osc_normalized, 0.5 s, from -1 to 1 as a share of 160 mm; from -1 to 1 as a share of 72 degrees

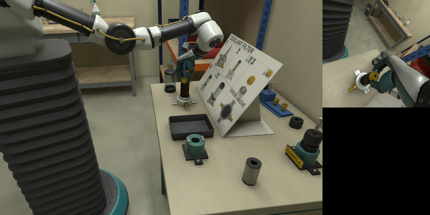R 563 -227 121, 0 0 -100, -19 98 0, 23, tips 16 27 124, 25 66 125, 7 66 125, -10 42 56, -22 42 51. Base. Camera 110 -951 491, 36 78 -52, 90 -43 -2

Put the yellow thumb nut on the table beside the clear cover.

[0.000, 0.001, 0.027, 0.000, 0.000, 0.000, 0.82, 0.000, 0.000, 0.000, 0.000, 0.000, 0.000, 0.000, 0.000, 0.000, 0.000, 0.000, 0.000, 0.000, 0.000, 0.000, 0.000, 0.000, 0.000]
